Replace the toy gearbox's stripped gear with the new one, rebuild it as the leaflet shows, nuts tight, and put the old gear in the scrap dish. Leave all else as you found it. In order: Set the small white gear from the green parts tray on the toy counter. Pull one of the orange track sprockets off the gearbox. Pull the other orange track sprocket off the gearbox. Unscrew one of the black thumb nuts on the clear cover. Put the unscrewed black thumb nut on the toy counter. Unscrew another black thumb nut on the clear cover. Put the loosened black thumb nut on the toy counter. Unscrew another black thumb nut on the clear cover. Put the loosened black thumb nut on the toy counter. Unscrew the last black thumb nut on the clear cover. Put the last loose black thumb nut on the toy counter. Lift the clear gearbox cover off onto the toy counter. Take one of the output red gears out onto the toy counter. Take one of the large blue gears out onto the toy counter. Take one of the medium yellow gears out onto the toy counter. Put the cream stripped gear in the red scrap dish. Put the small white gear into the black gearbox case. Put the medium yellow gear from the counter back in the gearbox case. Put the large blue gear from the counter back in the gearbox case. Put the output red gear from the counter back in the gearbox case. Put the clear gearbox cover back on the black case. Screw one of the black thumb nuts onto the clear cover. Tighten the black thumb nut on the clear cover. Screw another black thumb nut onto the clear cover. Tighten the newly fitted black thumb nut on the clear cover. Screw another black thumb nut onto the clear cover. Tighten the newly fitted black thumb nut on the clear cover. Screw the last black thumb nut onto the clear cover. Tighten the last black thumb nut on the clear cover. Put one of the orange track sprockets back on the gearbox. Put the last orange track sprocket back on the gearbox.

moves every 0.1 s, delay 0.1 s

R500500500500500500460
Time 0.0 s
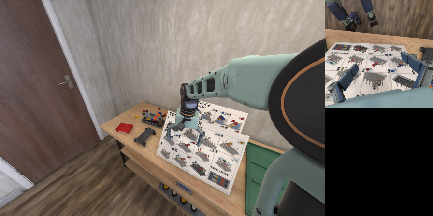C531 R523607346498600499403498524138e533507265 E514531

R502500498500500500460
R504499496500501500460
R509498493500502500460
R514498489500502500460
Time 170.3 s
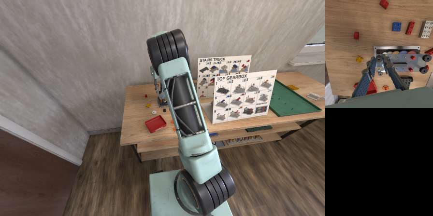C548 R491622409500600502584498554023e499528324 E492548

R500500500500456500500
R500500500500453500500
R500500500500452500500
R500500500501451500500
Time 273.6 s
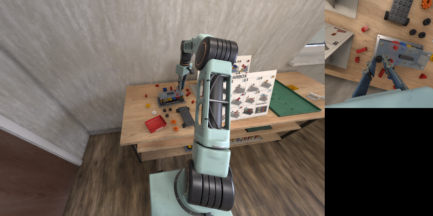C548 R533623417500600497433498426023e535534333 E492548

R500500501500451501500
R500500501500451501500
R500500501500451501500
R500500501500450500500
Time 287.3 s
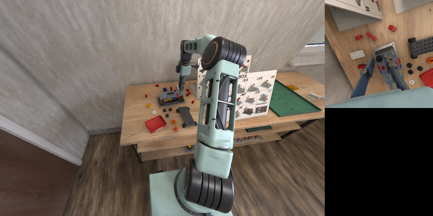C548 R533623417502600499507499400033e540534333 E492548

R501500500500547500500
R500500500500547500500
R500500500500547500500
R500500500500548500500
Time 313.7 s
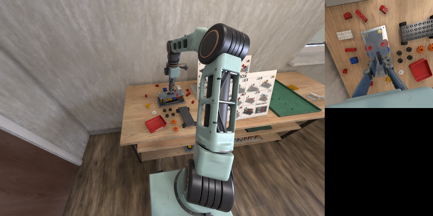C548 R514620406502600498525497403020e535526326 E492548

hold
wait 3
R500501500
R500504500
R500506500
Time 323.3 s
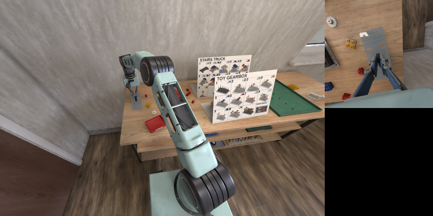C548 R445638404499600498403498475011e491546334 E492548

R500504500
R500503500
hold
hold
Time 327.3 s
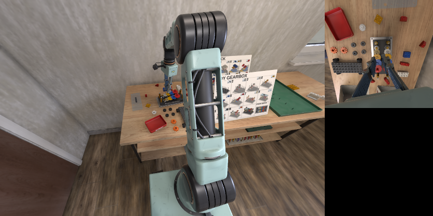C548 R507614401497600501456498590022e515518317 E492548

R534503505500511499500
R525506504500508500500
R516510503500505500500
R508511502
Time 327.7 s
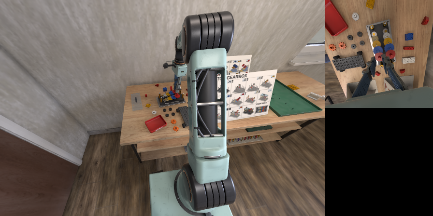C548 R521615402497600501473498596022e519519319 E492548

R501509501
hold
hold
R500500500
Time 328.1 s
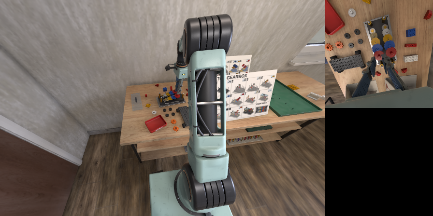C548 R523619403498600501475498597022e520520320 E492548

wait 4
R500501500
R500503500
R500505500
R500507501
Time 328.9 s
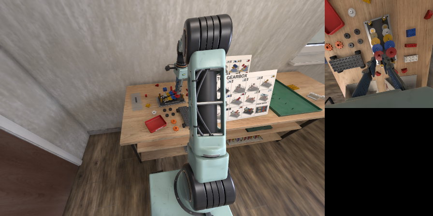C548 R523619403498600501475498597022e520520320 E492548

R501508501
R501509501
R500509500
R500508500
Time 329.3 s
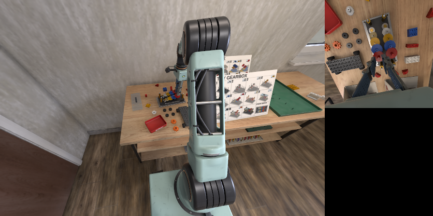C548 R523623403498600501475498597022e520521322 E492548

R500505500
R500503500
hold
hold
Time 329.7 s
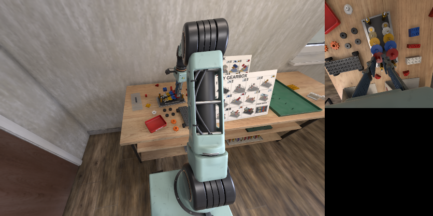C548 R523625403498600502475498597022e520522322 E492548

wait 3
R499500499
hold
R499501499
hold
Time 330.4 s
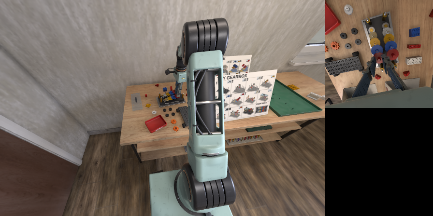C548 R523625403498600502475498597022e519522322 E492548

hold
hold
R500499501500500500478
hold
R500500500
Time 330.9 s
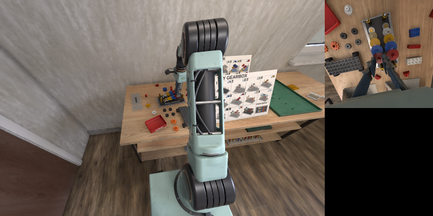C548 R523625403498600502475498597017e519522322 E492548

hold
hold
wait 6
R500499500
R500497500
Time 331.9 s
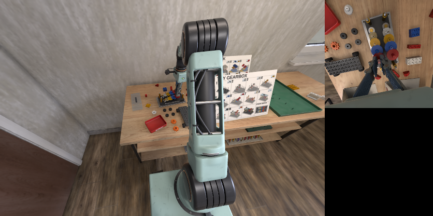C548 R523625403498600502475498597011e519522322 E492548

R500495500
R501494500
R501494500
R501493500
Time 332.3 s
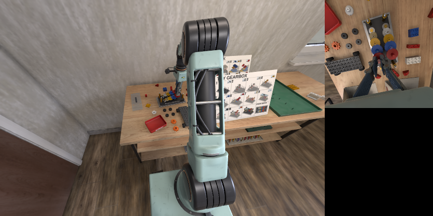C548 R523623403498600501475498597011e519521322 E492548

R501492499
R500492499
R500493499
R500495500
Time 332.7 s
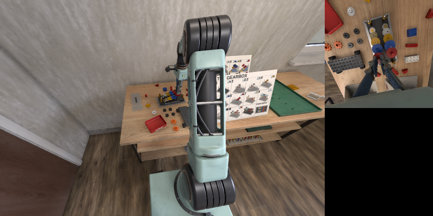C548 R523620403498600502475498597011e520520321 E492548

R500496501
R500497501
hold
hold
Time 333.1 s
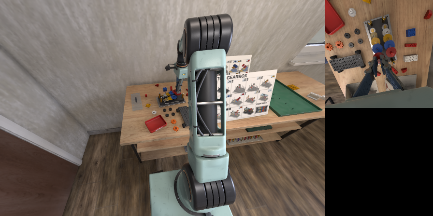C548 R523618403498600501475498597011e520520320 E492548

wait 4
R498499497
R496498493
R493497488
R489497484e499488488
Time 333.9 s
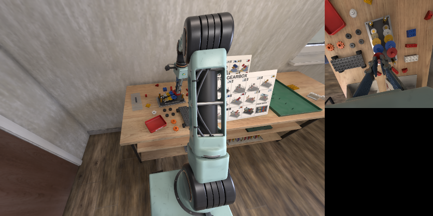C548 R522618401498600502475498597011e519519319 E492548

R481498482
R474499482
R468501482
R466502481
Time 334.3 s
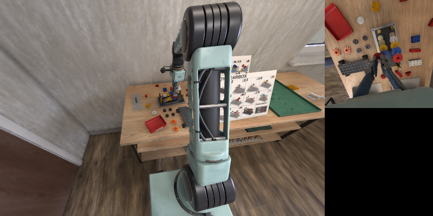C548 R514618394498600502475498597011e517514313 E492548

R464502482
R463502483
R463502484
R464502483
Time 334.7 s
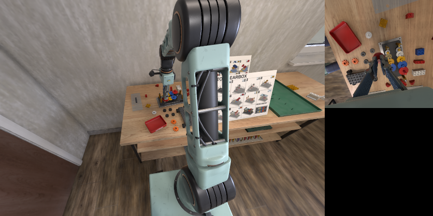C548 R499619386498600502475498597011e512512307 E492548

R464503483
R464504483
R464504483
R464504483
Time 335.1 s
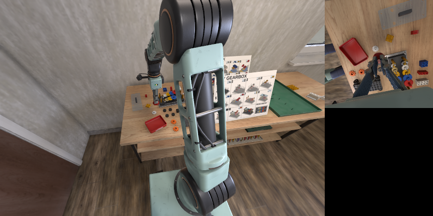C548 R482620379498600502475498597011e507511304 E492548

R463505484
R464505485
R464506484
R464507483
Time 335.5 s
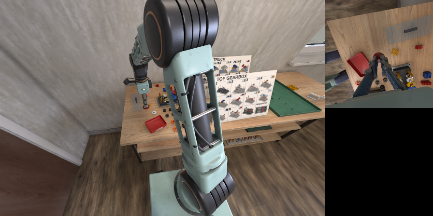C548 R466622372498600502475498597011e501512302 E492548

R465510485
R465514486
R468518488
R475521490
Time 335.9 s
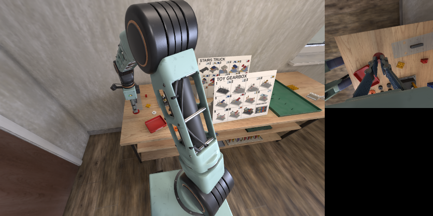C548 R450627365498600501475498597011e494514302 E492548

R485522494
R494520499500500501500
R499515501
R500510501
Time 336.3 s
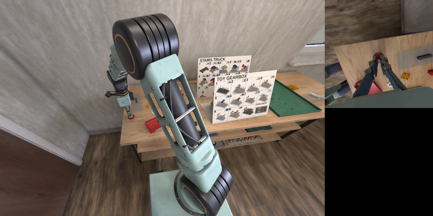C548 R443636362498600501475498597011e488518304 E492548

R500505500
R500503500
R500503500
R500505500
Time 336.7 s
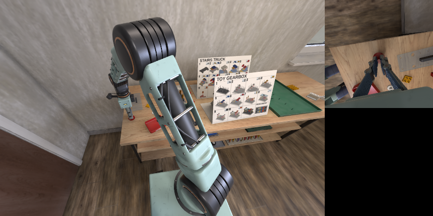C548 R443639362498600501475498597011e488519306 E492548

R500504500
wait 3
R500500500
hold
hold
R500500500500500500515
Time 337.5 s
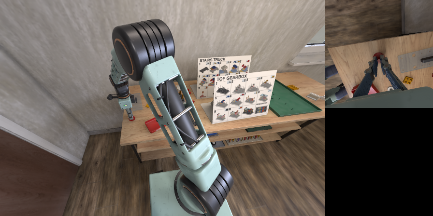C548 R443641362498600501475498597011e487520306 E492548

R500500500500500500511
hold
hold
hold
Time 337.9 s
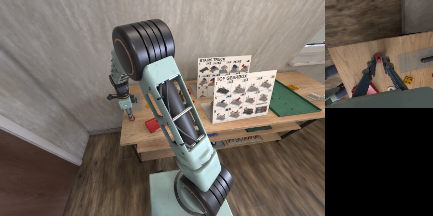C548 R443641362498600501475498597022e487520306 E492548

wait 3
R500497500
R500493500
R500486501
R501480502
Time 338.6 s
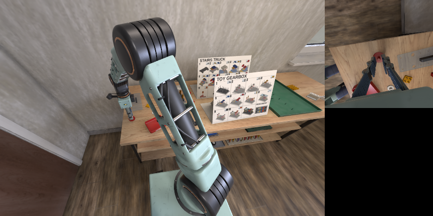C548 R443638362498600501475498597022e488519306 E492548

R506475505
R513473509
R520476515
R525481520
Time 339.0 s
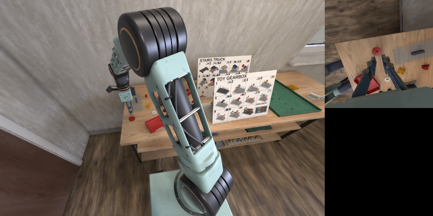C548 R446627365497600502475498597022e492516303 E492548

R529485522
R532488522
R534491521
R534493520
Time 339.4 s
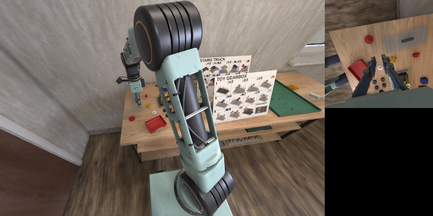C548 R460621375497600501475498597022e498514304 E492548

R534495520
R535497520
R535498519
R536498519
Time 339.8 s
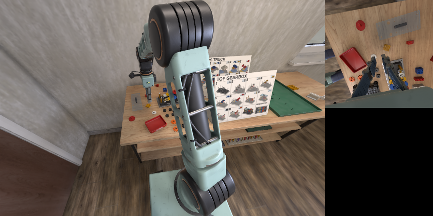C548 R475619384497600501475498597022e503514307 E492548

R537497518
R538497517
R538498515
R538499515
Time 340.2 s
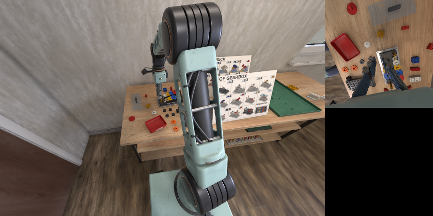C548 R492618391497600501475498597022e508515311 E492548

R537499516
R536500516
R535503515
R531508514e514507512
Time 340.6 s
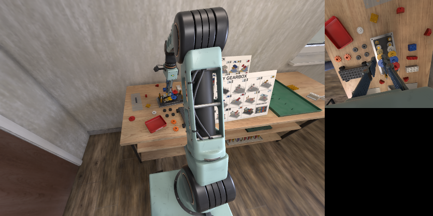C548 R508617398497600501475498597022e514517315 E492548

R521513510
R511515504
R504513501
R502509500
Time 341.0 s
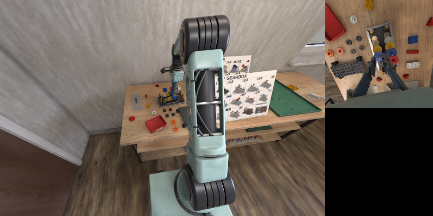C548 R516623401497600501475499597022e518520320 E492548

R501506500
R500503500
R500503500
R499505500
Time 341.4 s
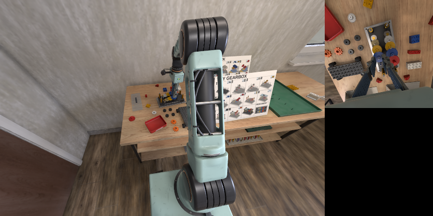C548 R517625401498600501475498597022e518521321 E492548

R499506500
R500505500
R500504500
R500503500
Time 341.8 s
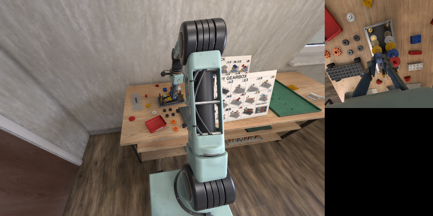C548 R517628401498600501475498597022e518521322 E492548

hold
hold
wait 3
R500500500500500500478
hold
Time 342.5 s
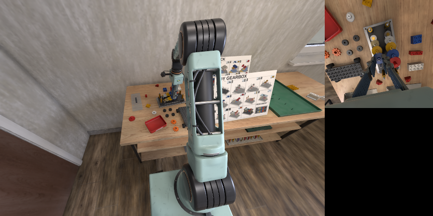C548 R516628401498600501475498597022e518522322 E492548

hold
hold
hold
hold
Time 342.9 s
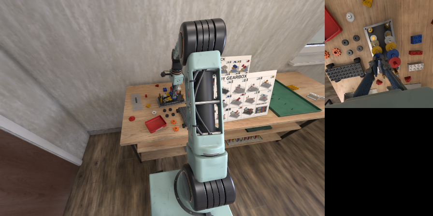C548 R516628401498600501475498597010e518522322 E492548

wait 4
R500499500
R500498500
R500496500
R500495500
R500494500
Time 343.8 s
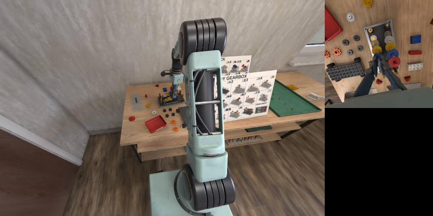C548 R516627401498600501475498597010e518521322 E492548

R500493500
R500491500
R500491500
R500492500
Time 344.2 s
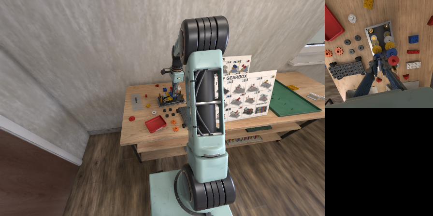C548 R516624401498600501475498597010e518520321 E492548

R501493499
R500493499
R500494500
R500496500
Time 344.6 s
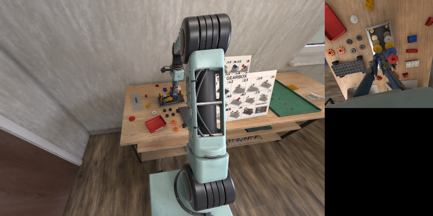C548 R517621401498600501475498597010e518519320 E492548

R500498500
R500499500
hold
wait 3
R499499497
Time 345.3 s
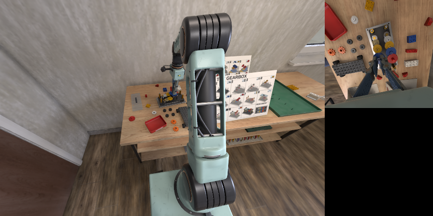C548 R517620401498600501475498597010e518519319 E492548

R497498494
R493496489
R489495484
R481495482
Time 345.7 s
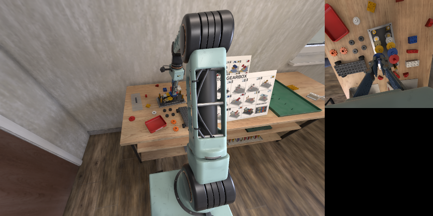C548 R515619398498600501475498597010e518517317 E492548

R474498482
R469501482
R467502481
R467503480
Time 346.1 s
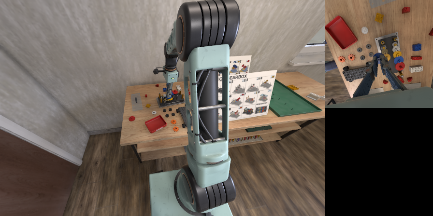C548 R504618390498600502475498597010e514513310 E492548

R466504480
R466505481
R465506482
R465507482
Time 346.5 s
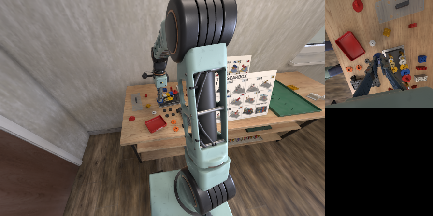C548 R489620382498600501475498597010e510511306 E492548

R465509482
R466510482
R467510482
R466511484
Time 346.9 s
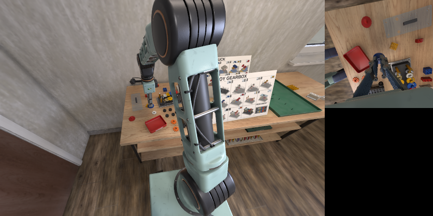C548 R474624374498600501475498597010e504511303 E492548

R466514486
R471518489
R477521492
R487522496
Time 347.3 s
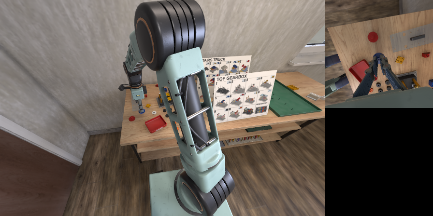C548 R459630368498600501475498597010e498514304 E492548

R494521500
R498515501
R500509500
R500505500
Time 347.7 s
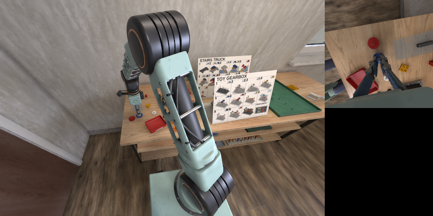C548 R456638367498600501475498597010e494517307 E492548

R500503500
R500503500
R500504500
R500504500
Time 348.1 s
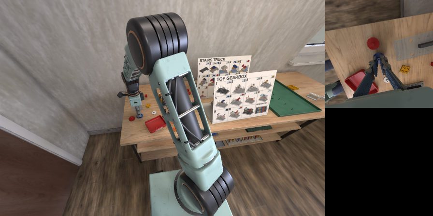C548 R455640367498600501475498597010e493518308 E492548

hold
R501501500
hold
hold
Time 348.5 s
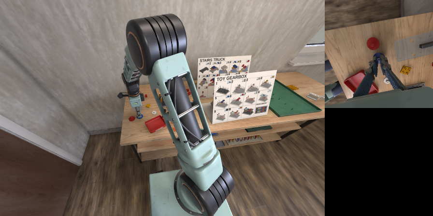C548 R456642367498600501475498597010e493518308 E492548

hold
R499500500500500500514
R499500500500500500512
R500500500
hold
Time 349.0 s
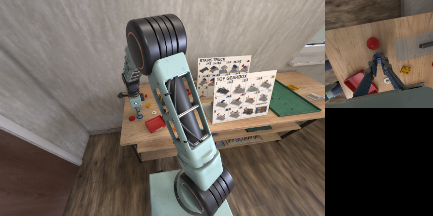C548 R456642367498600501475498597021e493518308 E492548

hold
hold
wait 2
R500497500
R500492500
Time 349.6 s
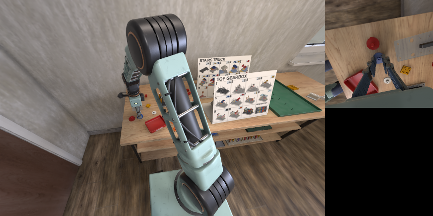C548 R456641367498600501475498597022e493518308 E492548

R500485500
R501479501
R506474504
R513472508
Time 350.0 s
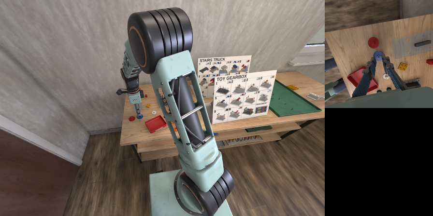C548 R456634367497600501475498597022e495516306 E492548

R522476513
R528482517
R531486519
R531488520
